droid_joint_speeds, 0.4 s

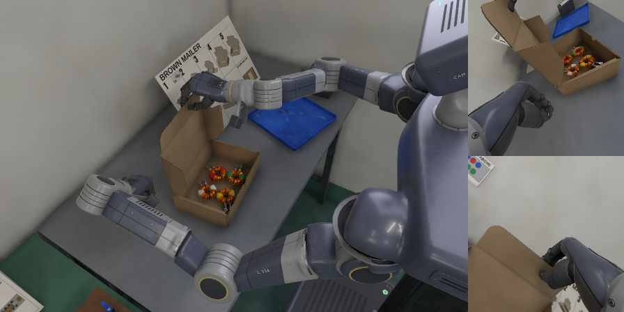R joints 21 73 -72 99 6 -70 61, 621 -2 293, 66 8 -74, 72 17 67, 0, tips 15 36 124, 23 52 125, 4 49 125, -10 42 57, -21 41 51. L joints 24 63 -23 49 58 -98 -68, 615 233 118, 0 0 -100, -32 95 0, 0, tips 15 -44 123, 23 -50 125, 6 -48 124, -10 -43 56, -22 -42 51. Torso joints 558. Base. Camera 100 550 922, 38 -54 -75, -86 -51 -6

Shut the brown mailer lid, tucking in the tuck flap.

[0.23, -0.49, -0.49, 0.23, -1.32, 0.21, 0.57, 1.00, -0.003, -0.002, 0.000, 0.000, -0.003, 0.000, -0.001, -0.002, -0.002, 0.000, 0.000, 0.000, -0.001, 0.002, -0.002, -0.01, 0.00, 0.00, -0.03, 0.00, 0.01, -0.01, 1.00, 0.000, 0.000, 0.000, 0.000, 0.000, 0.000, 0.000, 0.000, 0.000, 0.000, 0.000, 0.000, 0.000, 0.000, 0.000, 0.003, 0.000, 0.000, 0.000]
